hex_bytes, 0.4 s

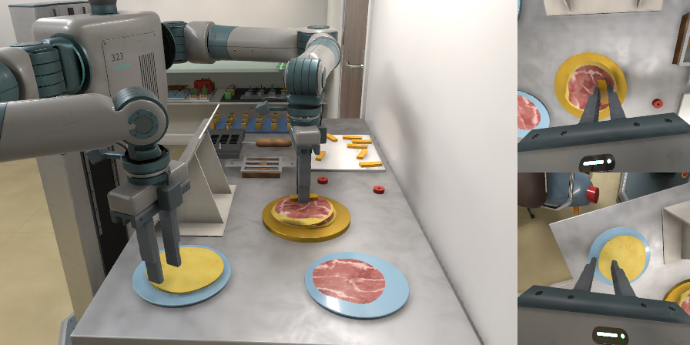R -163 427 588, 2 100 4, 46 -4 89, 36. L 88 436 856, 0 100 0, -4 0 100, 18. Camera 478, -1 41 91, 100 2 0

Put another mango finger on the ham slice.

800800800800800800B868008008007FD8027E4C36
